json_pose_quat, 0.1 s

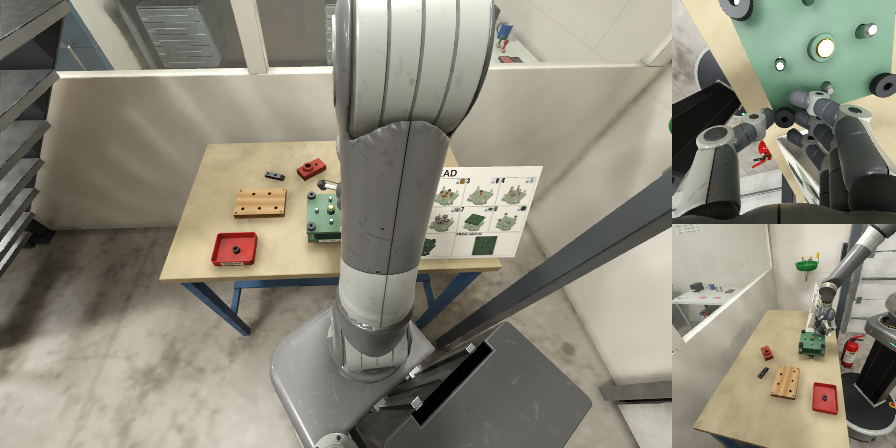R 352 -204 124, -1 0 -100, 55 -84 0, 23, tips 0 -23 175, 30 15 176, 0 23 178, -30 16 176. Base. Head -36 55. Camera -2 114 795, 46 -34 -82, -59 -81 0
{"arm": {"position": [0.352, -0.204, 0.124], "rotation": [0.001, -0.958, -0.287, 0.003], "gripper": 0.023, "thumb": [0.000, -0.023, 0.175], "index": [0.030, 0.015, 0.176], "middle": [0.000, 0.023, 0.178], "ring": [-0.030, 0.016, 0.176]}, "base": [0.000, 0.000, 0.000], "head": [-0.629, 0.960]}

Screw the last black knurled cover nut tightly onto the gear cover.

{"arm": {"position": [0.354, -0.204, 0.125], "rotation": [0.002, -0.997, -0.073, 0.002], "gripper": 0.008, "thumb": [0.000, -0.014, 0.172], "middle": [0.000, 0.014, 0.176]}}
